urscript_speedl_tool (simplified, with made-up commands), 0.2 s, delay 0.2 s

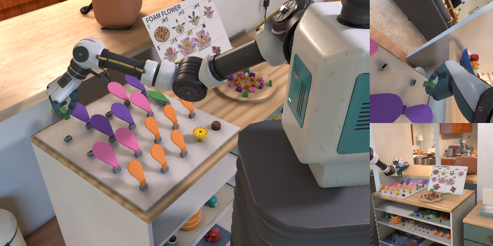R -385 658 960, -20 96 21, -73 0 -68, 5, tips 15 32 124, 16 59 125, 7 45 62, -10 43 56, -22 42 50. Base. Camera 774, -1 59 81, 100 2 0

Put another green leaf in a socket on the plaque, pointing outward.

speedl(in_tool([0.003, -0.056, -0.028, 0.18, 0.23, 0.64]), a=5)
rq_move(255)
set_thumb([0.003, -0.001, 0.005])
set_index([0.000, 0.000, 0.000])
set_middle([0.000, 0.000, 0.000])
set_ring([0.000, 0.000, 0.000])
set_little([0.000, 0.000, 0.000])
set_base([0.000, 0.000, 0.00])
